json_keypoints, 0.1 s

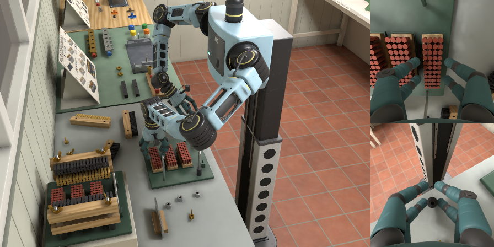R 155 -183 46, -61 36 -71, 51 86 0, 9, tips 19 -13 131, 19 12 131, -19 16 131, -19 -17 132. L 384 75 71, 0 0 -100, 100 -2 0, 41, tips 19 29 131, 19 -29 131, -19 -29 131, -19 29 131. Base. Camera 564 1303 1115, -20 -78 -59, -97 25 -1
{"right": {"points": [227.9, -225.7, 131.2, 147.2, -195.4, 46.3, 162.1, -170.3, 46.2], "thumb": [18.5, -13.5, 130.9], "index": [18.6, 11.9, 130.5], "middle": [-18.6, 16.2, 131.4], "ring": [-18.6, -16.5, 131.7]}, "left": {"points": [384.0, 75.3, 191.4, 415.0, 74.6, 71.5, 353.7, 75.7, 71.3], "thumb": [18.6, 28.7, 130.5], "index": [18.6, -28.8, 130.9], "middle": [-18.6, -28.8, 130.7], "ring": [-18.6, 28.8, 130.9]}, "base": [0.0, 0.0, 0.000]}

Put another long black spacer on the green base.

{"right": {"points": [227.1, -225.8, 152.7, 145.4, -197.1, 67.9, 162.1, -168.9, 67.8], "thumb": [18.5, -14.5, 131.4], "index": [18.6, 14.6, 131.4], "middle": [-18.6, 14.4, 131.3], "ring": [-18.6, -15.0, 131.6]}, "left": {"points": [384.3, 75.8, 191.6, 416.1, 75.2, 71.7, 353.2, 76.3, 71.5], "thumb": [18.6, 28.8, 130.5], "index": [18.6, -29.7, 130.9], "middle": [-18.6, -28.6, 130.7], "ring": [-18.6, 28.7, 131.0]}, "base": [0.1, 0.0, 0.000]}
